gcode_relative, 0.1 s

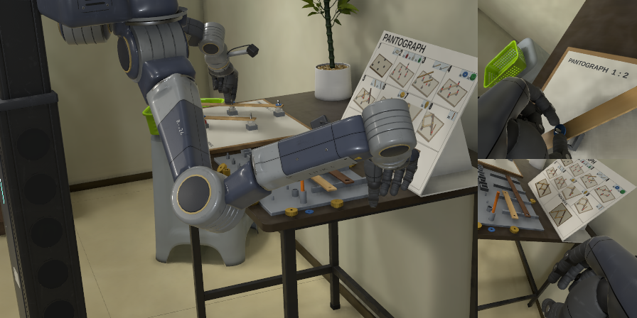R 354 -472 129, 6 30 -95, 70 66 26, 20, tips 15 30 124, 21 64 126, 4 64 125, -12 65 122, -28 67 109. L 539 481 45, 0 1 -100, -60 -80 -1, 4, tips 18 -32 107, 18 -59 108, 7 -44 66, -10 -42 59, -22 -40 53. Base. Camera -366 -1489 629, 40 86 -33, 90 -44 -6

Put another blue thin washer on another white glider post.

T2 G91 G1 X0.0 Y0.0 Z-0.9 A0.0 B0.0 C0.0 S0.0
